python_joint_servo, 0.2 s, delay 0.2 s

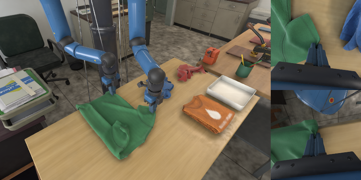R joints -56 -3 97 0 -95 16, 271 67 14, 1 0 -100, -64 77 0, 5. L joints 13 -2 97 0 -94 27, 417 293 14, 1 0 -100, -64 77 0, 6. Torso joints 747. Base. Camera 971 176 650, -75 3 -66, 4 100 0
right.servo_j([-0.977, -0.045, 1.701, -0.004, -1.651, 0.283])
right.gripper.move(0.005)
left.servo_j([0.225, -0.032, 1.686, 0.002, -1.649, 0.469])
left.gripper.move(0.006)
torso.move(0.747)
base.move(0.000, 0.000, 0.000)

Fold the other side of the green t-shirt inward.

right.servo_j([-0.960, -0.044, 1.692, -0.003, -1.650, 0.267])
right.gripper.move(0.006)
left.servo_j([0.215, -0.028, 1.673, 0.002, -1.641, 0.480])
left.gripper.move(0.001)
